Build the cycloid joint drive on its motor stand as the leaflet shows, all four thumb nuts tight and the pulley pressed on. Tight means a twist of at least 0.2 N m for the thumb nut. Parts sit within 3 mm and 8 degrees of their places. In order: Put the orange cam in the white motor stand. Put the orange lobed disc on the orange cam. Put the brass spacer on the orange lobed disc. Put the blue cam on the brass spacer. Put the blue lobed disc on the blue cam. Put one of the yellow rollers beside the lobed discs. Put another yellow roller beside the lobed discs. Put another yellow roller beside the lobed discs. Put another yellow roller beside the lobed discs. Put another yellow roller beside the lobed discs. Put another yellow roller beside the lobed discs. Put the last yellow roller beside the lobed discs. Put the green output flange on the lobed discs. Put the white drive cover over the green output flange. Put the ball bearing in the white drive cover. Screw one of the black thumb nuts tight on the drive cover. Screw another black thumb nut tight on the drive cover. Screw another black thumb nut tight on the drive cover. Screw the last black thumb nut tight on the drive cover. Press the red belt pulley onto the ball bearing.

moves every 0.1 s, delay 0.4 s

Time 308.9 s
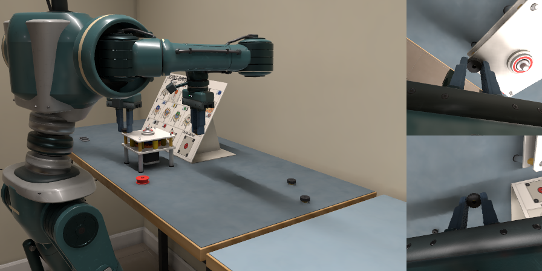C515 R497585577500600500444500583023e531523511 L434591607500600500590500455025e371541646

L500500501500503500500
L500500501500503500500
L500500501500503500500
L500500501500503500500
hold
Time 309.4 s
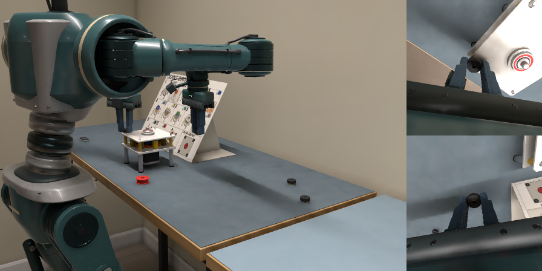C515 R497585577500600500444500583023e531523511 L434591607500600500587500451025e371541646

L500500501500503500500
L500500501500503500500
L500500501500503500500
L500500501500503500500
L500500501500503500500
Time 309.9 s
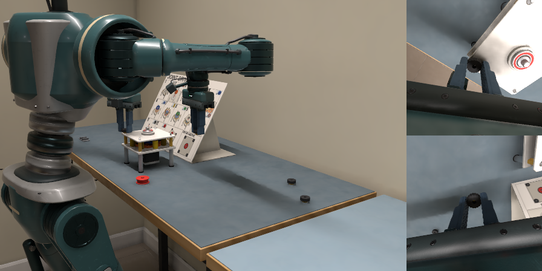C515 R497585577500600500444500583023e531523511 L434591607500600500585500448025e371541646

hold
hold
L500500501500502500500
hold
hold
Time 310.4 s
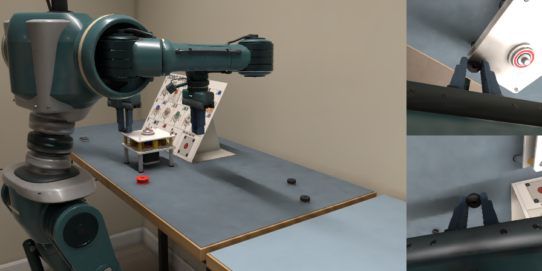C515 R497585577500600500444500583023e531523511 L434591607500600500583500444025e371541646

hold
L501500501500502500500
hold
hold
hold
L500500500500501499500
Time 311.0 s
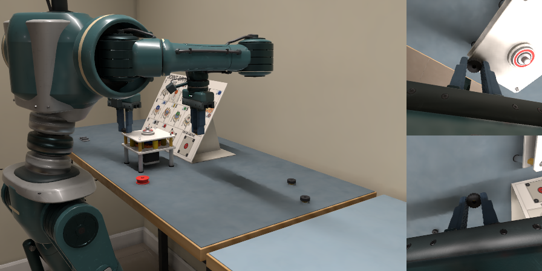C515 R497585577500600500444500583023e531523511 L434591607500600499582500443025e371541646

L500500500500502499500
L500500500500502500500
L500500501500503500500
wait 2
L500500501500502500500
hold
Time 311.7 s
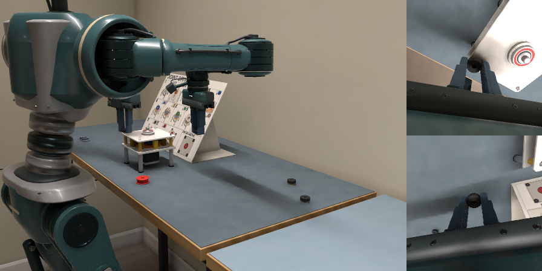C515 R497585577500600500444500583023e531523511 L434591607500600500581500441025e371541646

hold
hold
hold
L500500500500503500500
L500500500500504500500
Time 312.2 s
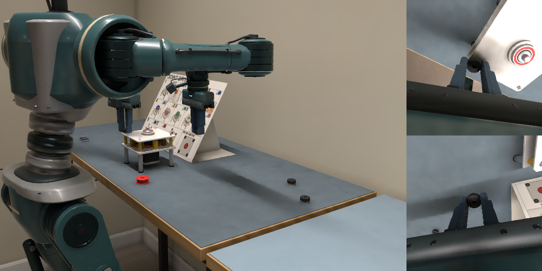C515 R497585577500600500444500583023e531523511 L434591607500600499579500439025e371541646

L500500500500504500500
L500500500501504500500
L500500500500505500500
L500500500500505500500
hold
L500500500500503500500
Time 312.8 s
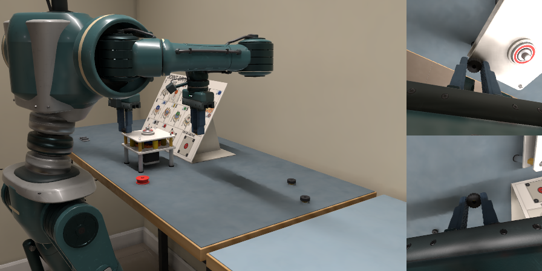C515 R497585577500600500444500583023e531523511 L434591607500600500577500436025e371541646

hold
L500500500500502500500
hold
L500500500500502500500
L500500500500503500500
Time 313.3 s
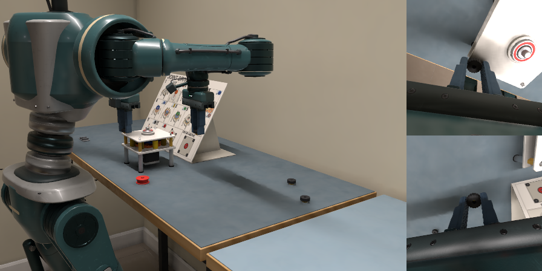C515 R497585577500600500444500583023e531523511 L434591607500600500573500432025e371541646

L500500500500504500500
L500500500500505500500
L500500500500504500500
L500500500500503500500
hold
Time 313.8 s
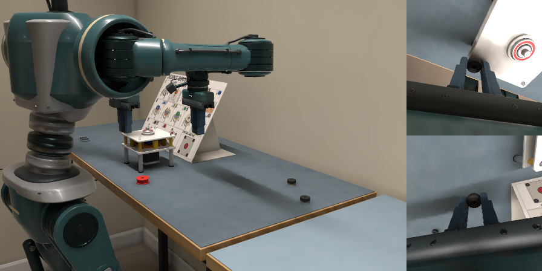C515 R497585577500600500444500583023e531523511 L434591607500600500571500430025e371541646

hold
L500500500500503500490
L500500500500505500500
L500500500500505500500
L500500500500505500500
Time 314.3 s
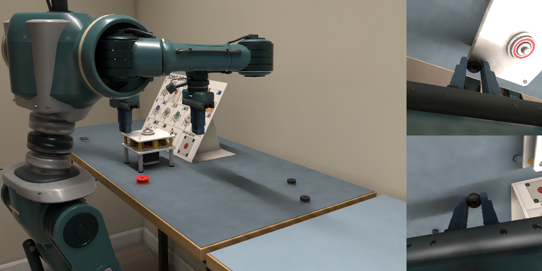C515 R497585577500600500444500583023e531523511 L434591607500600500568500427025e371540646

L500500500500506500500
L500500500500506500500
hold
L500500499500503500500
L500500499500503500500
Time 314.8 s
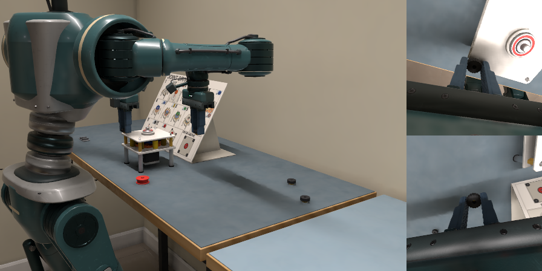C515 R497585577500600500444500583023e531523511 L434591607500600500563500422025e371540646

L500500499500503500500
hold
L500500499500503500500
L500500499500504500500
L500500500500505500500
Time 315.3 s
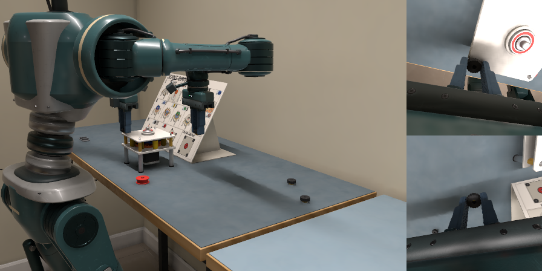C515 R497585577500600500444500583023e531523511 L434591607500600500559500419024e371540646

L500500500500505500500
L500500500500505500500
hold
hold
L500500500500501500518
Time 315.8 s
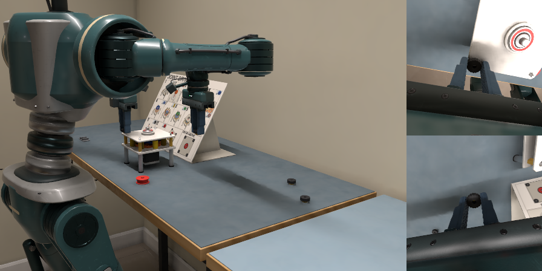C515 R497585577500600500444500583023e531523511 L434591607500600500554500416024e371540646

hold
hold
hold
hold
hold
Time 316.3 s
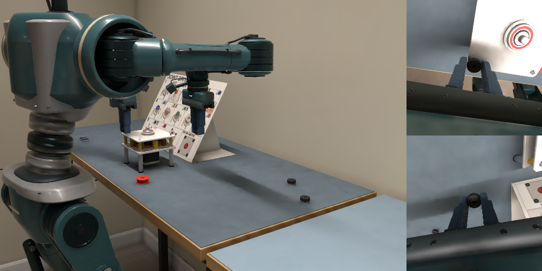C515 R497585577500600500444500583023e531523511 L434591607500600500551500414036e371540646

R499500501500498500500 L500496500
R497500503500494500500 L500491500
R494499506500490500500 L499487501
R491499508500486500500 L498484503500500500505
R490499509500484500500 L491485508
R490499509500483500500 L484488514499499500500
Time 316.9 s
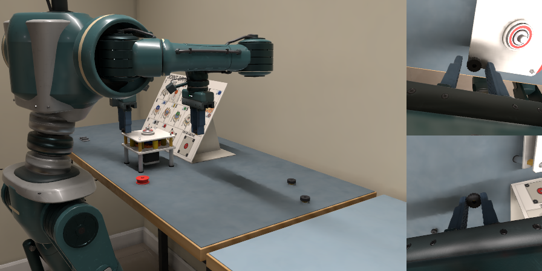C515 R496585577500600500441500581023e531523511 L434589607500600500551500414042e371539646

R490499509500483500500 L481494516500498500500
R490500510500482500500 L481498516500496500500
R491501511500483500500 L482499516500493500500
R490500511500483500500 L483499516500491500500
R489500510501482500500 L483499515500490500500
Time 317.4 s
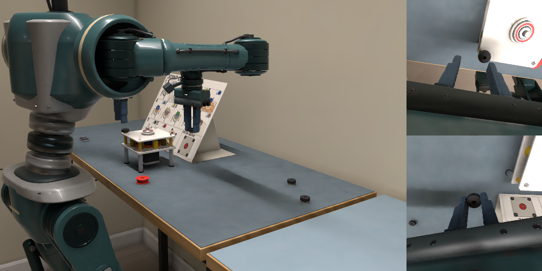C515 R491584582500600500420500559023e529523518 L428582612500600500552500415047e362534646

R490500509501483500500 L484499515500490500500
R491500509500483500500 L483498516500490500500
R491500509500483500500 L482499516500490500500
R490500509500483500500 L482500516500491500500
R489501509500483500500 L482500516500491500504
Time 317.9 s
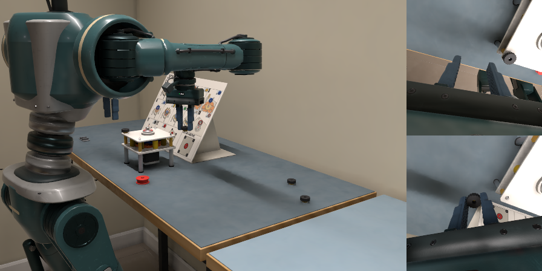C515 R485585588500600501404500530023e526523524 L419582620501600500566499425047e347530642

R490502510500483500500 L482499516500490500500
R490502510500483500500 L481499517500490500500
R490502510500483500500 L481499517501491501500
R490503510500483500500 L481499516501491501500
R491503510500483500500 L482500515500491500500
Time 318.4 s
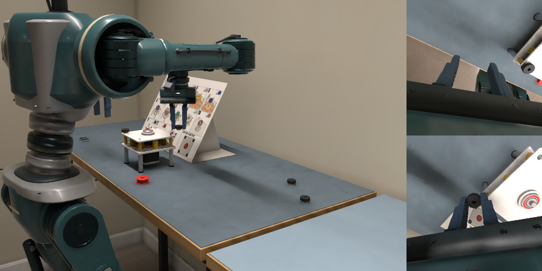C515 R480585593500600501400500497023e522523531 L409581629501600499579499438051e334525635

R492503509500485500500 L483500514500491500503
R494504507501491500500 L487500511500493500500
R496505504 L492500507500496500500
R499504502 L497500503
R500501501500500500500 L499500501500499500503
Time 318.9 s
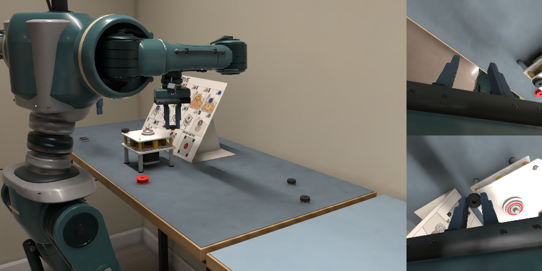C515 R475586598500600500406500466023e517524537 L399581638500600500588500453051e325520628

R500500500 L500500500500500500496
hold
hold
hold
hold
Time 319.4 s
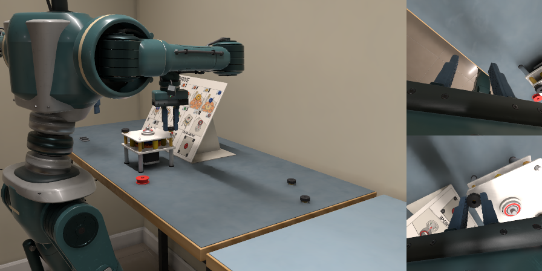C515 R473588600500600501407500463023e517525538 L396581640501600500590500456050e323519626

hold
R501500500
R501502500
R500503500
R500503500
R500502500
R500503500
R500503500
